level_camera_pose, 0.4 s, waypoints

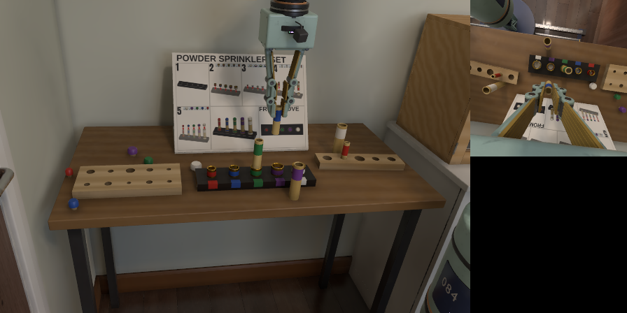R 138 374 957, 2 100 2, -98 2 -17, 18. Base. Camera 1368, 3 48 87, 100 -6 0
R534593489502600502402502483018 B500500500

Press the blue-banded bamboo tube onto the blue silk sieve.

R510585473500600500401500483000
